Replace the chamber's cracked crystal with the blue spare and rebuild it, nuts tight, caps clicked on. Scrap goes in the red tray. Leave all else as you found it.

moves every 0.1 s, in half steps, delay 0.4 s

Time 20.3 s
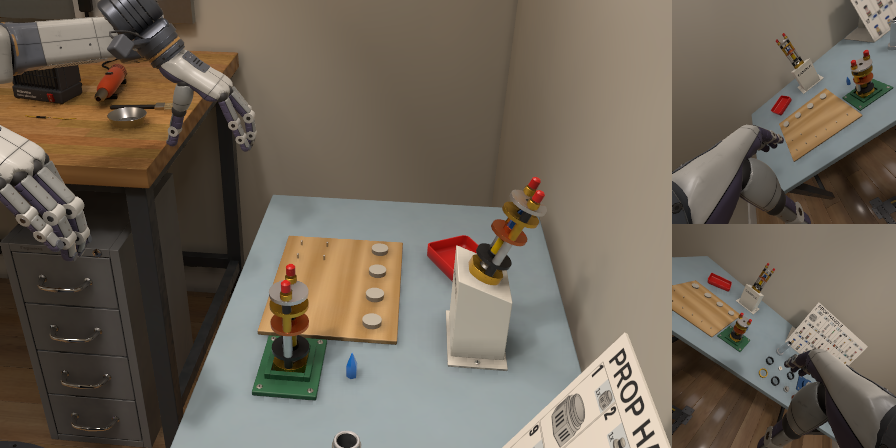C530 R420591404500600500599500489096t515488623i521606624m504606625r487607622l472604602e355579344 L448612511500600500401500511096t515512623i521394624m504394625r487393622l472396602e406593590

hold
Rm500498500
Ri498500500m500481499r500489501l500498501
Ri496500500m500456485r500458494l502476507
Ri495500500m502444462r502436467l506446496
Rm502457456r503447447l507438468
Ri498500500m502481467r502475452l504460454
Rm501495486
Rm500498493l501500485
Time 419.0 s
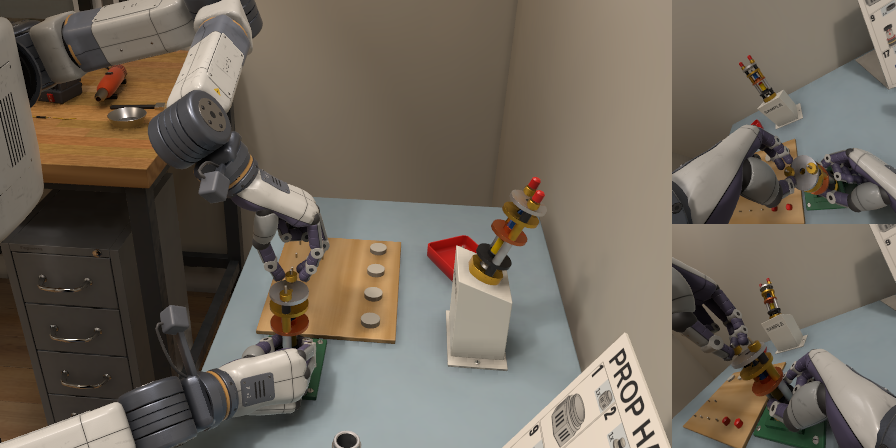C530 R483653437515536592599488488008t522530624i517563625m506543572r490540564l479539558e380638355 L483628443502600500407502464015t515468624i523438625m506439625r490460566l478461559e456566516

L504504498501512502500m500499500
L504504498500530500500t501495499i500501499m500501499
L503504501500550500500t501490498i499503498m500503498r500500497l501500498
L503504501500566500500t501487496i499505497m500506497
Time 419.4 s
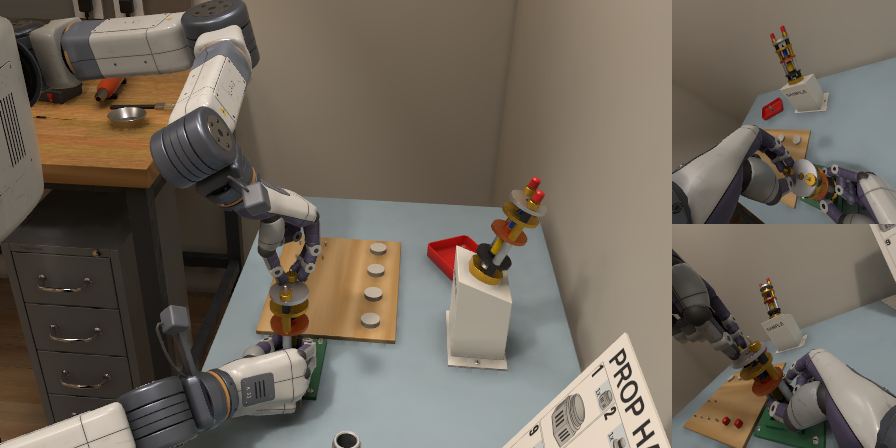C530 R483653437515536592599488488008t522530624i517563625m506543572r490540564l479539558e380638355 L483628443502600501419502442008t515467624i524443626m506444626r490460566l478461559e456573510

L505504502501582502500t501489497i499506498r500500497l501499497e510492578
L505502502501596502500i499507498r500500497
L505502502500602500500t500490497l501500498e505502598
L505502502498606501500r500500497l500500498
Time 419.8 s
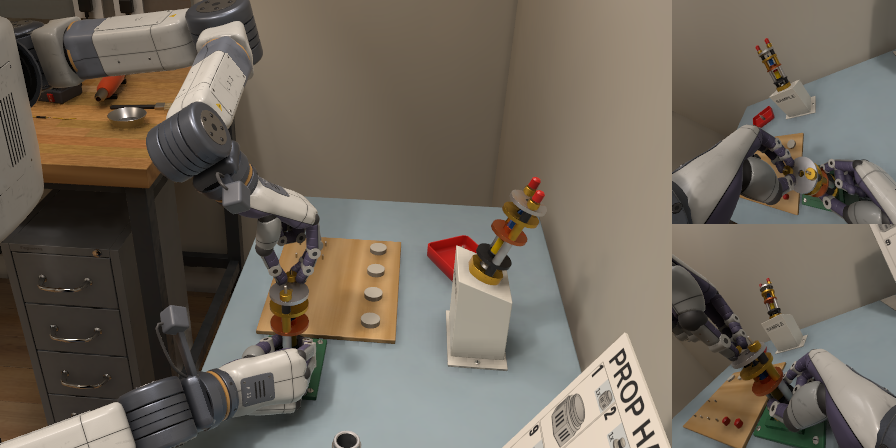C530 R483653437515536592599488488008t522530624i517563625m506543572r490540564l479539558e380638355 L483628443502600500405502469006t515465624i523443625m506444625r490460564l479461558e458572518

L505502502498604501500r500500497l500500498
L505504502498602501500e496520572
L505504502500596500500r500499497l500499498
L505502502500590500500
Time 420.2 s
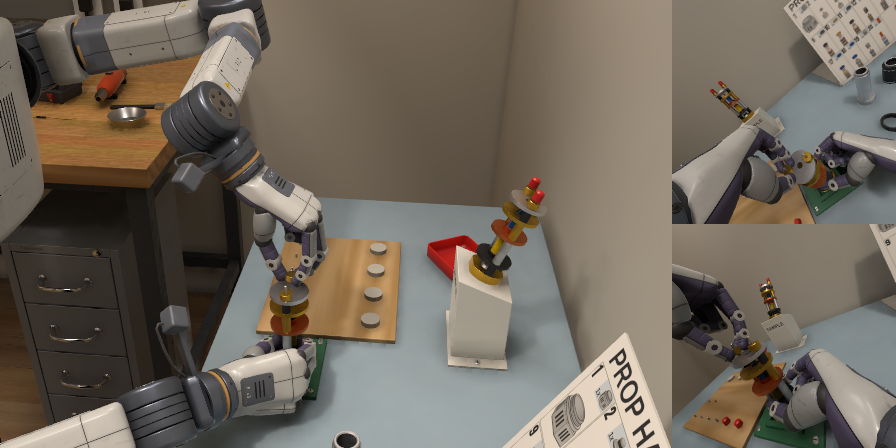C530 R483653437515536592599488488008t522530624i517563625m506543572r490540564l479539558e380639355 L483628443502600500404502527006t516465624i524443625m507444624r490460561l479460555e459572531

L507502501499588503500
L507504501499586503500r500499499l500499498
L507504501499588503500e506544481
L507502501501594502500
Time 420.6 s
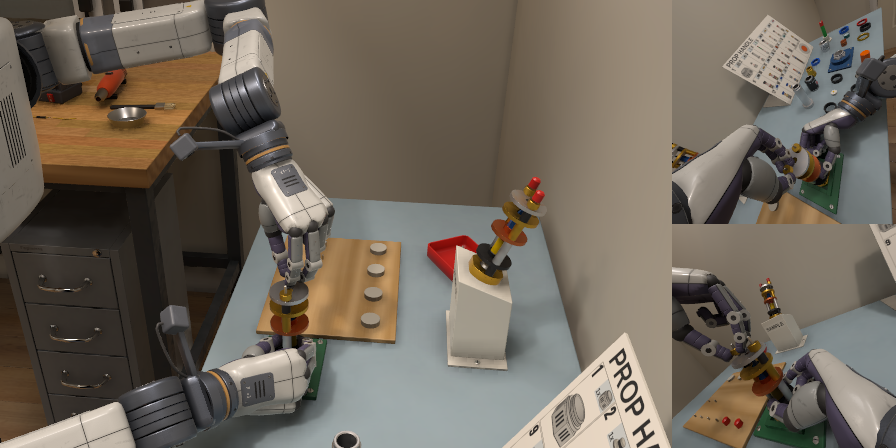C530 R483653437515536592599488488008t522530624i517563625m506543572r490540564l479539558e380639355 L483628443502600499450502586005t516464624i524443625m507444625r490459558l478459553e458577547

L507502501501598502500r500499499
L506504499501602502500
L504504500499600503500
L504502500500594504500e497498396
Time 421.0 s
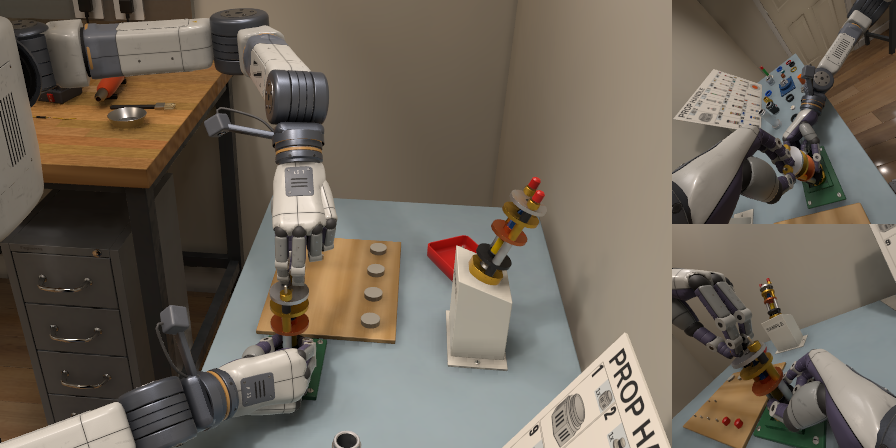C530 R483653437515536592599488488008t522530624i517563625m506543572r490540564l479539558e380638355 L484628444501600499508501600005t516464624i524443625m507444625r490458557l478458551e459585544

L504502500502578504500
L504502500503558501500
L504502500500542500500e493484443
L505502502500524500500
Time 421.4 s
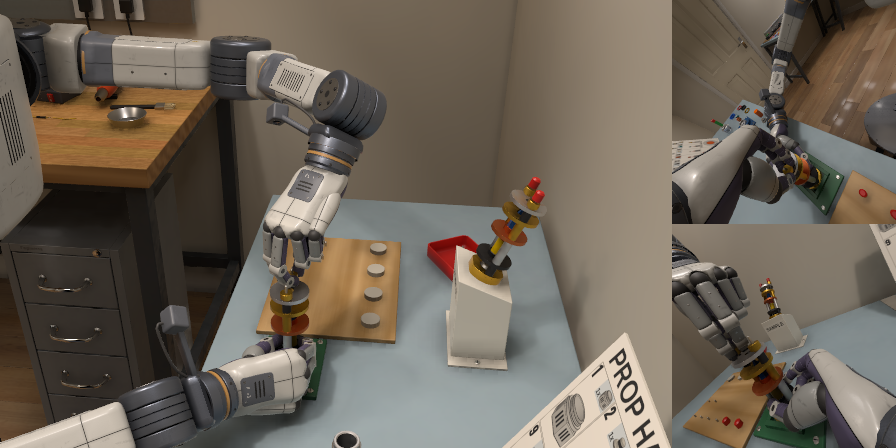C530 R483653437515536592599488488008t522530624i517563625m506543572r490540564l479539558e380638355 L484629443499600498568502573005t515464624i524443625m507443625r490458556l478458551e460589526

hold
hold
hold
L504502500501498502500t500491497m499506498r499499500
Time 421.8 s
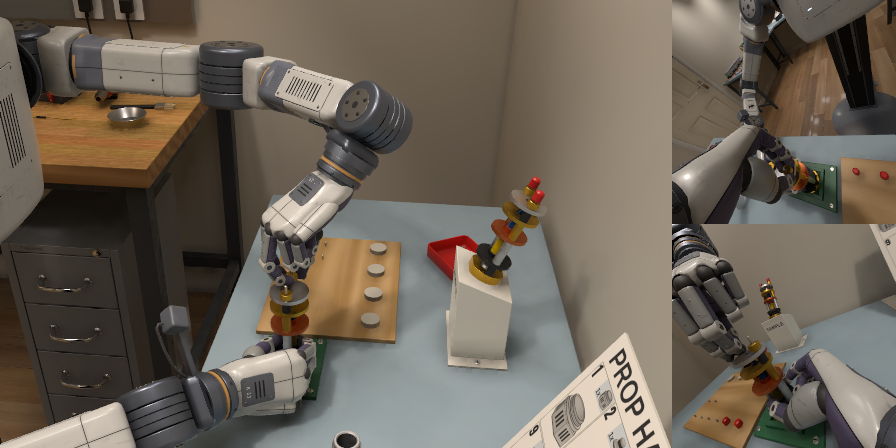C530 R483653437515536592599488488008t522530624i517563625m506543572r490540564l479539558e380638355 L484628443499600499588502548005t515464624i524443625m507443625r490458556l478458551e458587514

L504502500501496502500t500496499i499503499m500503499
L504502500501492502500t500501500i500499500m501500500r500501500e503494510
L504500500500478500500t500502500i500497500m501498500r501501500e506492529
L504498500500462500500t500503500i500497500m500497500
L504498500500438500500
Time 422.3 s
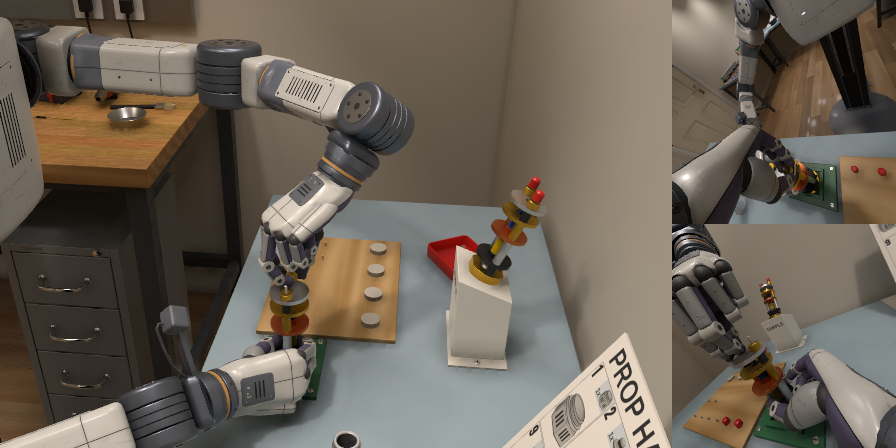C530 R483653437515536592599488488008t522530624i517563625m506543572r490540564l479539558e380638355 L484628443498600499588502548006t515464624i524443625m506443625r490457556l478458551e458587514

L504498500501420502500t500501500i500499500
L503500501500402500500e503486611
L502502499498394501500
L500502500498396501500e491450588
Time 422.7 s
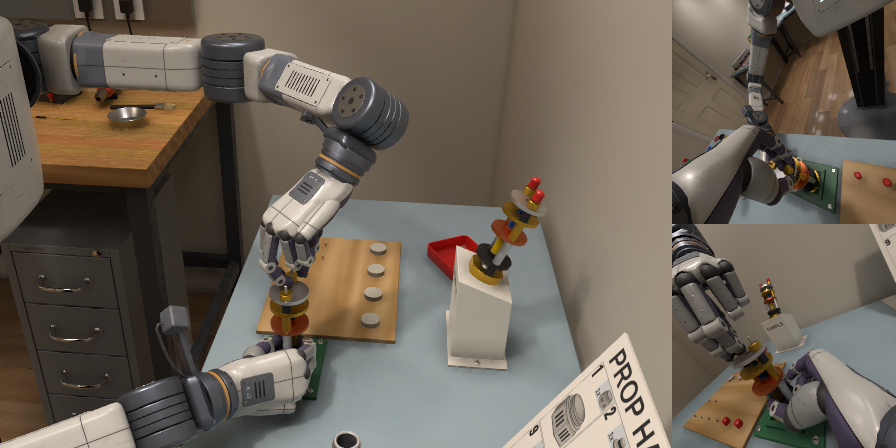C530 R483653437515536592599488488008t522530624i517563625m506543572r490540564l479539558e380638355 L484628443499600499574501567012t515467624i524440626m507440625r491458556l478458551e460586523

L501502497498406501500
L501502497498410501500
L501502497498418501500
L502502499498422501500t500501500i500499500m500499500r499500503l500501503
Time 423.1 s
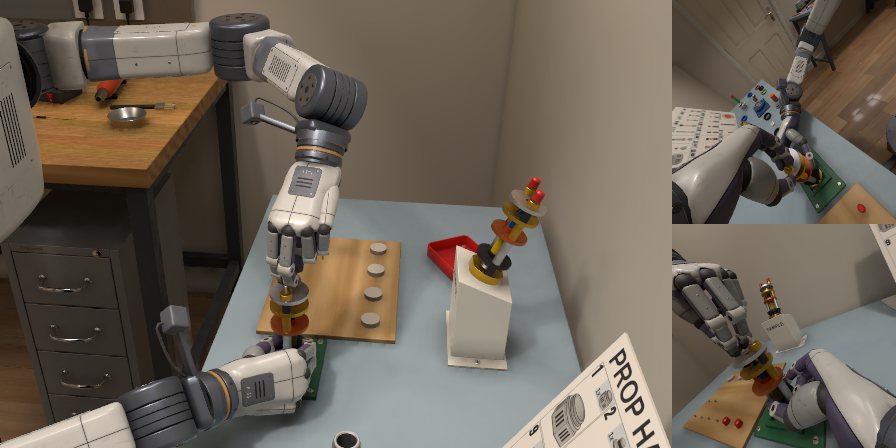C530 R483653437515536592599488488008t522530624i517563625m506543572r490540564l479539558e380638355 L484628444500600499515501599012t515467624i524439626m507440625r491458556l478458551e460581542

L504502498500420500500m500498500r499501504e491448482
L503504496500416500500r500503504l501502506e502490472
L504502495500410500500r500501506l500501504e509516464
L505504497498402501500t500501501l500500503
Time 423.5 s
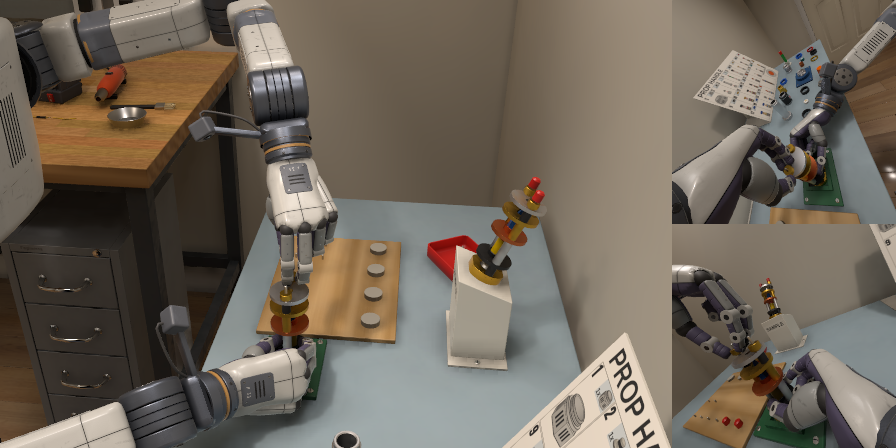C530 R483653437515536592599488488008t522530624i517563625m506543572r490540564l479539558e380638355 L483627443501600498464502593012t515467624i524439626m507440625r491458556l478458551e457570546

L504502495498392501500l500500502
L504502494500390500500r500500502e497482401
L504502495501390502500r500500502
L504504498503396501500l501500501
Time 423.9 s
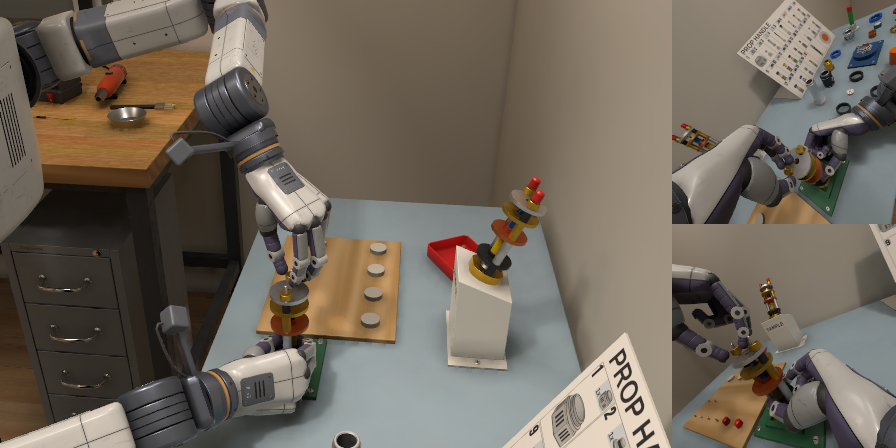C530 R483653437515536592599488488008t522530624i517563625m506543572r490540564l479539558e380638355 L483628443501600499414502551015t515468624i524438626m507438625r490460563l478460557e457566539

L504506498503406501500t500494500i499506500m500505500l501501502e493532411
L503506496501424502500e499556431
L504508498501444502500t500494500i500506500m500505500
L504508500501470502500t501499500i500506500m500501500
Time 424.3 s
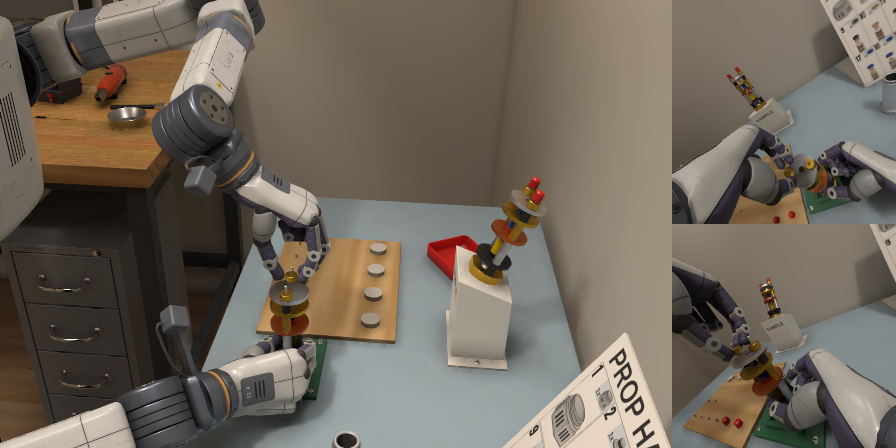C530 R483653437515536592599488488008t522530624i517563625m506543572r490540564l479539558e380638355 L483628443502600499402502480016t515469625i524438626m507438625r490460566l478460558e457565520

Lt501494498i500502499m499502499
L502506499501512502500t502489496i499504498m499504498r500500498l500500498
L503506501501530502500t502484495i498505497m499507497r500500497
L504504500500550500500t501490497i499505498m500505498l501500497
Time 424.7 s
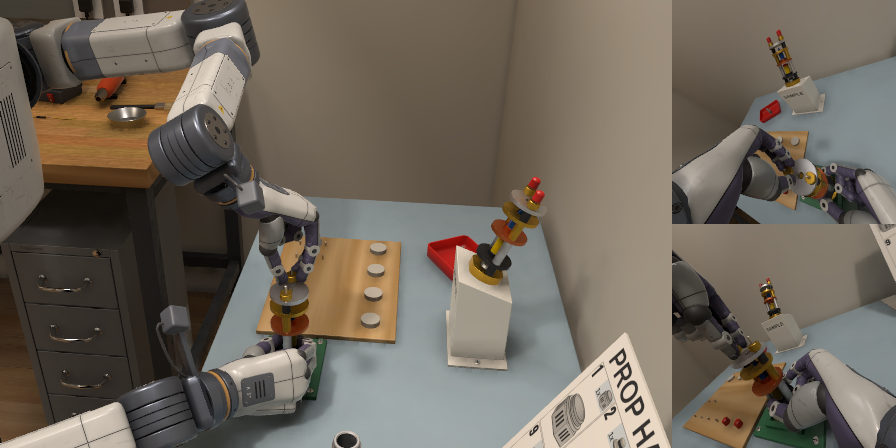C530 R483653437515536592599488488008t522530624i517563625m506543572r490540564l479539558e380638355 L483628443502600500418502442008t514465625i524444626m507441626r490460566l479461560e456572510

L505504502500564500500r500500497l501499497
L505504502500582500500t501489497i499506498r500500497
L505504502501596502500t501490497r500500497l500500498
L505504502501602502500t501489496r500500497l500500498e507506597
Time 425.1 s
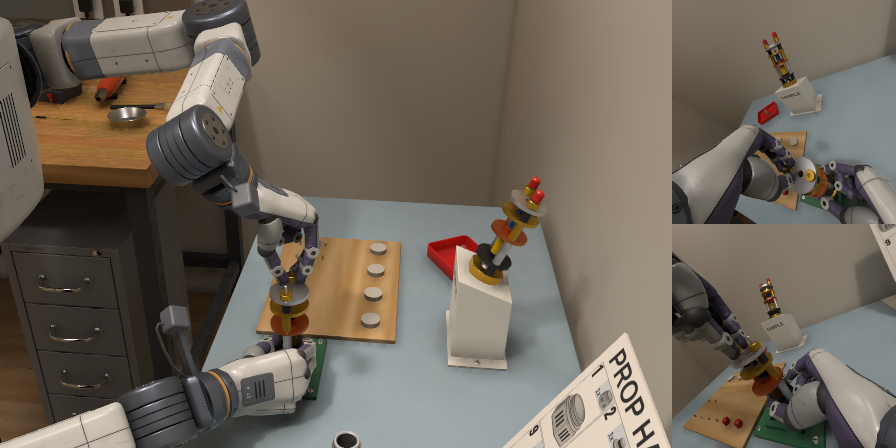C530 R483653437515536592599488488008t522530624i517563625m506543572r490540564l479539558e380638355 L483628443502600500409502458005t515463624i524443626m506442625r490460564l479461558e457572514

L505504502498604501500t501487496i498506498m500505498l500500498
L505504502498606501500t501487495i498507497r500499497l500499498
L507504501498604501500l500499498e496522572
L507504501500600500500r500499498l500499498
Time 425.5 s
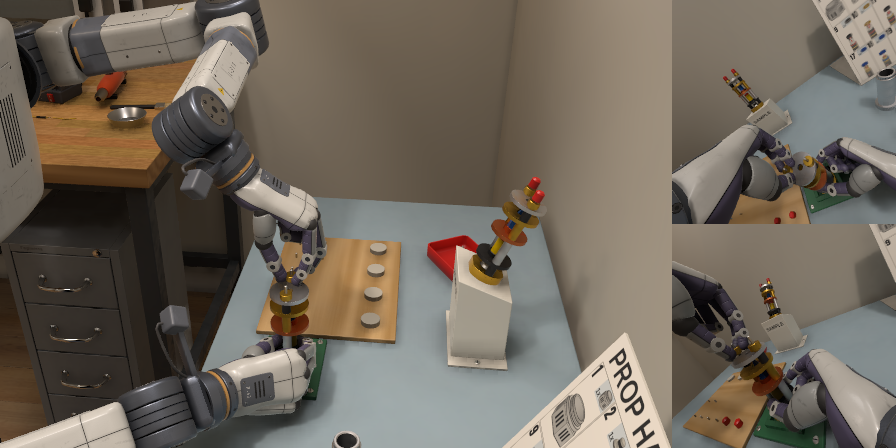C530 R483653437515536592599488488008t522531624i517563625m506543572r490540564l479539558e380638355 L483628443502600500402502518005t515463625i524444625m506442625r490460560l479460555e459572531

L507504501498590501500t500488496r499499498
L506504499499588503500
L508504498499588503500
L508504498498588501500r500498499l500499499e505540479
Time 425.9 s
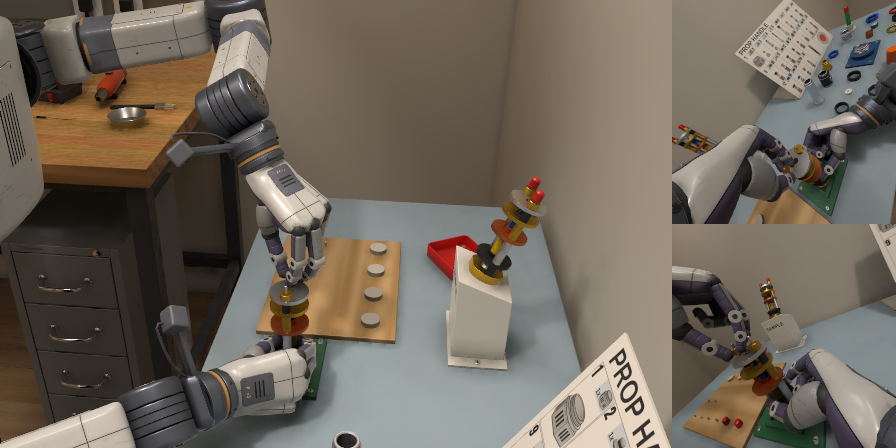C530 R483653437515536592599488488008t522530624i517563625m506543572r490540564l479539558e380638355 L483628443501600499437502577005t515463624i524444625m506442625r490459558l479459552e458576545

L508504498498594501500e507538461
L508504498500598500500
L507504496501602502500
L505504497501602502500
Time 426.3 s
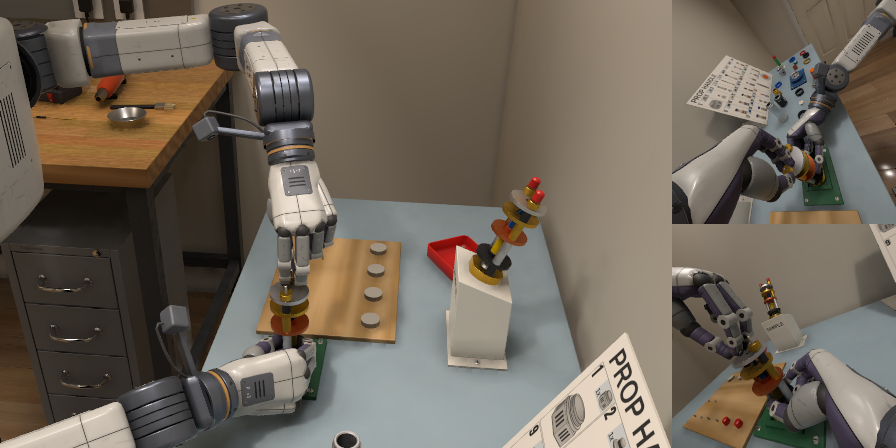C530 R483653437515536592599488488008t522530624i517563625m506543572r490540564l479539558e380638355 L483628444500600498492502600005t515463624i524444625m506442625r490458556l478459551e459584546

L505504497501592502500
L505502497501578502500
L505502497501558502500e490482422
L504502498501542502500
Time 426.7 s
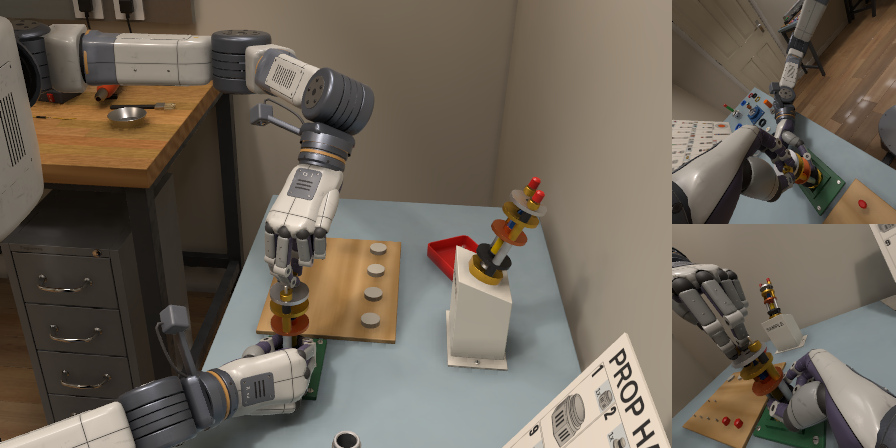C530 R483653437515536592599488488008t522530624i517563625m506543572r490540564l479539558e380638355 L484628443499600498549502587005t515463624i524444625m506442625r490457556l478458551e460589536

L504502498502522499500
L504504498502510499500
Lt500489497
Lt500491497i498505498m500503498
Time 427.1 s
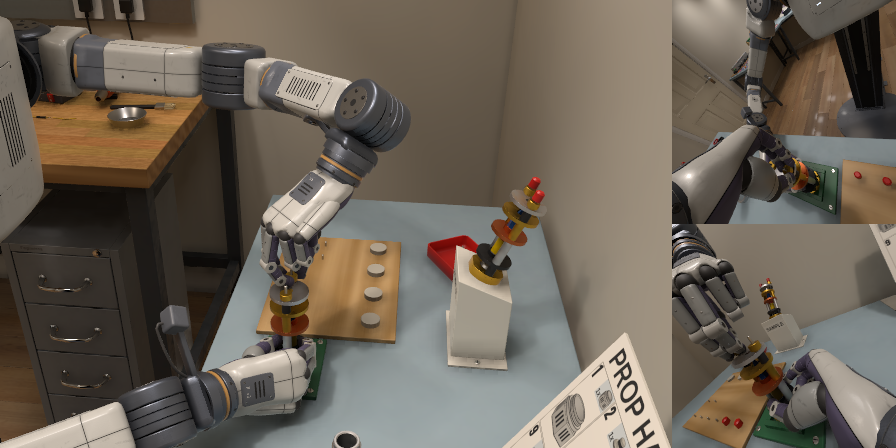C530 R483653437515536592599488488008t522530624i517563625m506543572r490540564l479539558e380638355 L484628443498600498586503552005t515463624i524444625m506442625r490457556l478458550e459588516

Lt500492497
L504502498501498502500t500496499i499502500m500502500e501494502
L505502497501496502500t501500500i501500500m500500501e502490504
L505502497500486500500t500502500i501498500m500498500e502490517
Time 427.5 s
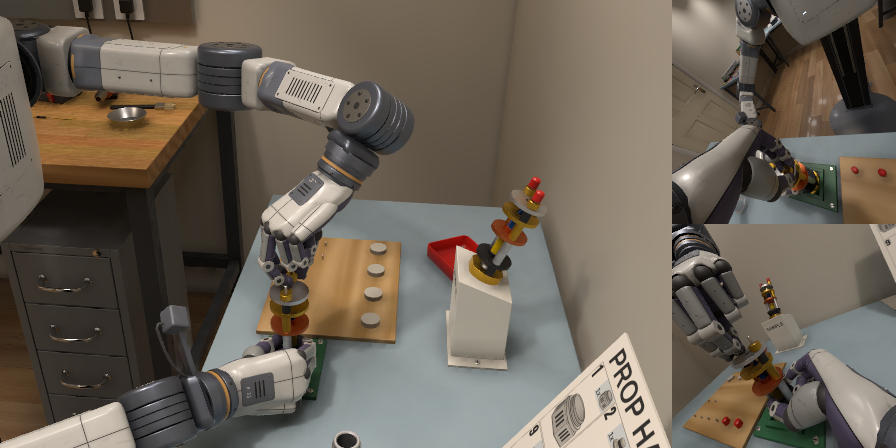C530 R483653437515536592599488488008t522530624i517563625m506543572r490540564l479539558e380638355 L484628443498600499588502548005t515463624i524444625m506442625r490457556l478458550e458587514

L504500500500470500500t500504500i500496500m500495500
L504500500500448500500
L504498500500428500500m500498500e510500589
L504500500500410500500i500499500
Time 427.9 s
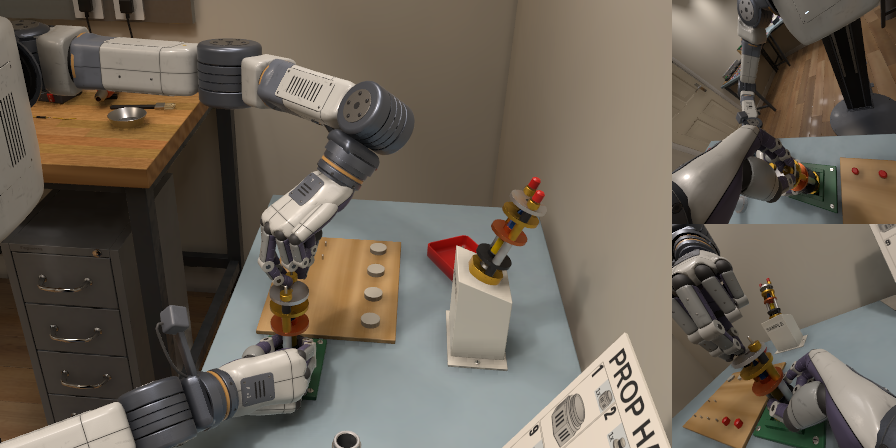C530 R483653437515536592599488488008t522530624i517563625m506543572r490540564l479539558e380638355 L484628443498600499586502551008t515465625i524442625m507441626r490457556l478458550e459586515

L503500501498398501500i500499500r500501502l500501501e498476611
L503502501498394501500r500502506l501502505
L502502499498400501500r500502506
L501502497498408501500m500499500l500501503
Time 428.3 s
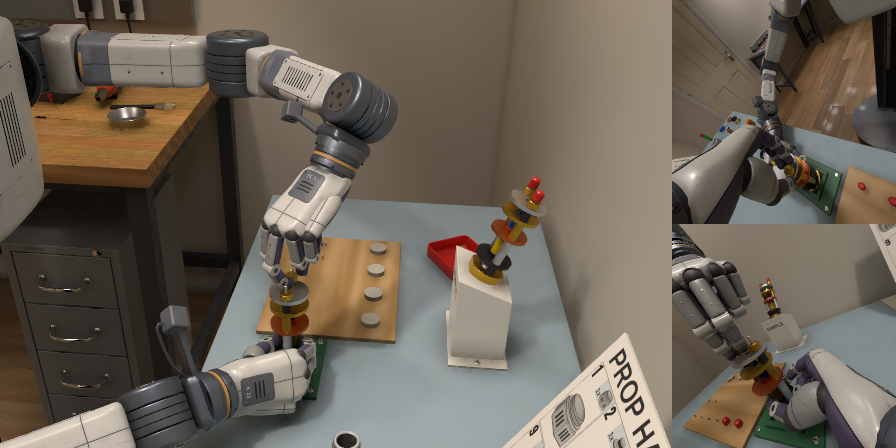C530 R483653437515536592599488488008t522530624i517563625m506543572r490540564l479539558e380638355 L484628443499600499555501584015t515468625i524439626m507438625r490457556l478458550e460586531

L501502497498416501500r500500502l500500502e486422521
L503502496498420501500r500500502
L504502498498420501500i500499500r500500502e488434486
L504504498501418502500r500500502l500500502e498480479
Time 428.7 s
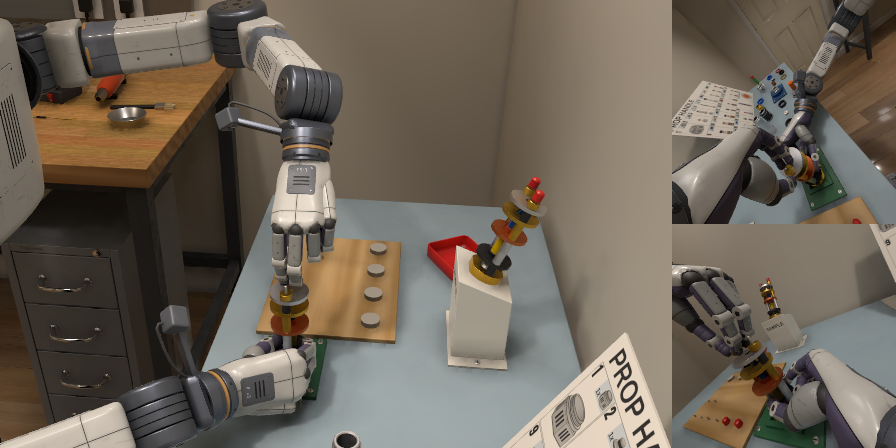C530 R483653437515536592599488488008t522530624i517563625m506543572r490540564l479539558e380639355 L483628444500600499490501599015t515469625i524438626m507438625r490459562l478460555e458576546

L504502498501416502500r500500502e509520473
L504504495500406500500
L504502495500396500500r500501501l501500501
L504502494500388500500r500501501l501500501
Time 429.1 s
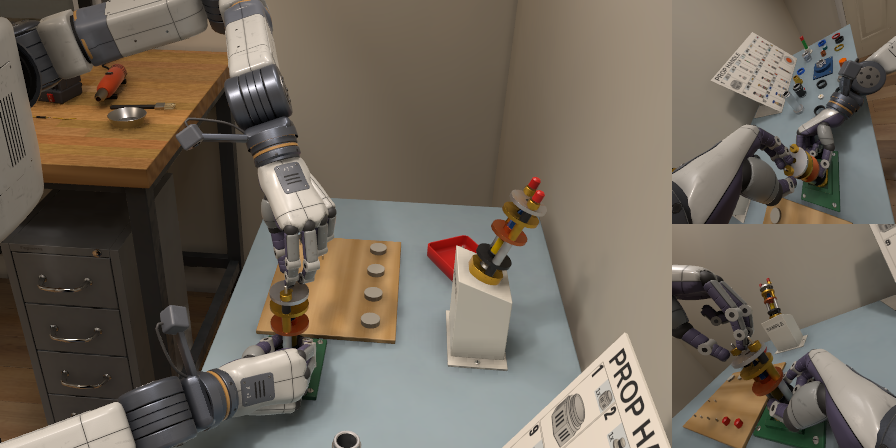C530 R483653437515536592599488488008t522530624i517563625m506543572r490540564l479539558e380638355 L483628444501600498440502580016t515469625i524438626m507437625r490459564l478460557e456564545

L504502495500386500500e494488395
L505504497500390500500l500501501
L504504498501400502500t500498500i500502500m500501500e492520405
L503506496501416502500t500494500i500506500m500505500e498550420
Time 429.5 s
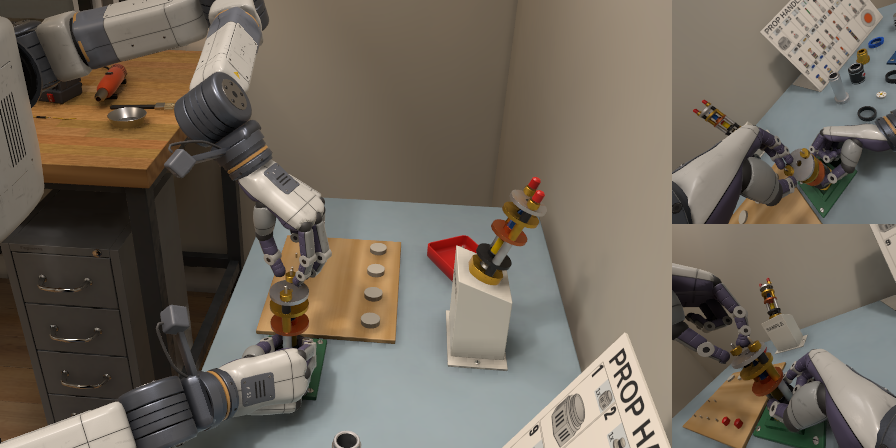C530 R483653437515536592599488488008t522530624i517563625m506543572r490540564l479539558e380638355 L483628443502600499403502524016t515469625i524437626m507437625r490459565l479460558e458565532

L504508498501436502500e501560444
L504508500501460502500t500495500i500506500m500505500
L503508501501482502500t500500499i500506500m500499500
L502506499501504502500t501497499i500502499m500502499
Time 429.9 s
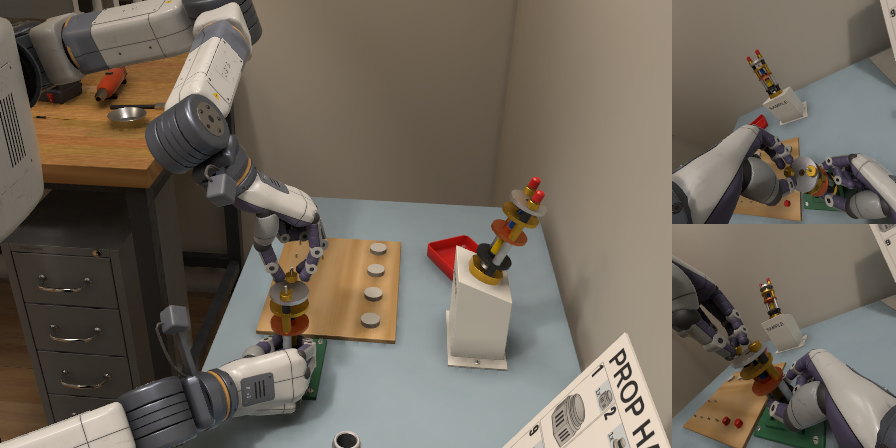C530 R483653437515536592599488488008t522530624i517563625m506543572r490540564l479539558e380638355 L483628443503600500410502457013t515467625i524439626m507439625r490460566l478461559e457569514

L502506499501522502500t501491497i499503498m499504498r500500499l501500499
L504504500501542502500t501487496i498505497m499507497r500500497l501500497
L504504500500558500500
L505504502500576500500t501491497m500504498r500500497
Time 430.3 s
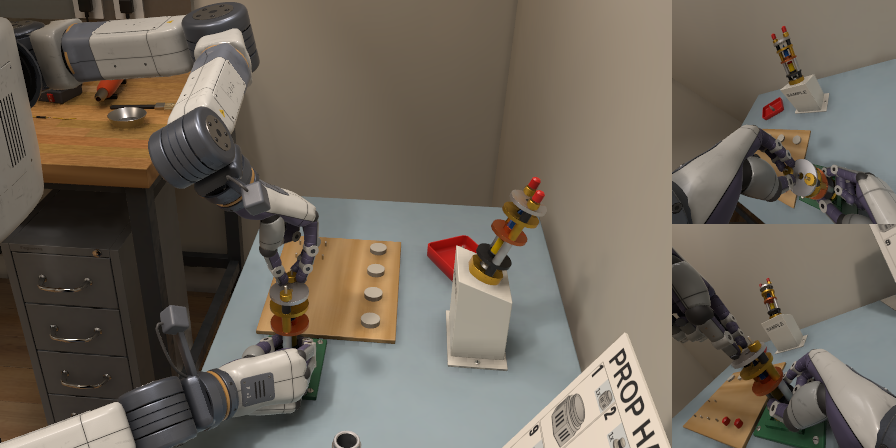C530 R483653437515536592599488488008t522530624i517563625m506543572r490540564l479539558e380638355 L483628443502600500418502443008t515465624i525444626m507440626r490460566l478461559e457574511

L505504502500592500500r500500497l501499497e510492585
L505502502501602502500
L505502502500604500500t500489497i499506498m500504499r500500497
L505504502498604501500t500487496r500500497l500500498e500518592
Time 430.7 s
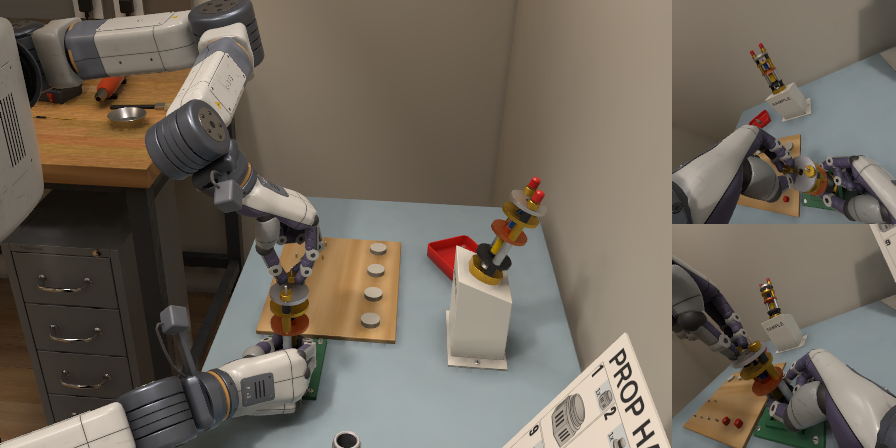C530 R483653437515536592599488488008t522530624i517563625m506543572r490540564l479539558e380638355 L483628443502600500403502477005t515463624i524444625m506442625r490460563l479461557e458573520

L505504502498604501500i498507498m500505498l500500498
L507504501498602501500r500499497
L507504501500594500500i498508497l500499499
L507504501500588500500l500499499
